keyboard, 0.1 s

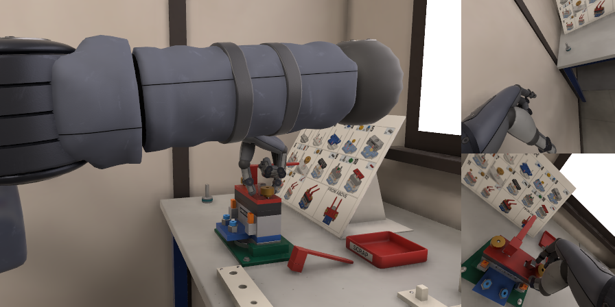R 62 176 736, 0 100 0, 95 0 30, 16, tips 15 25 124, 15 70 125, 6 43 74, -10 40 66, -21 39 59. L -489 123 988, 0 100 0, -60 0 -80, 72, tips 15 12 123, 16 -105 124, 6 -44 74, -10 -40 66, -21 -39 60. Base. Camera 308, 0 15 99, 100 0 0

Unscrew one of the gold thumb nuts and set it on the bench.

R> d5 s7 x2 index 0 2 0 L> x1
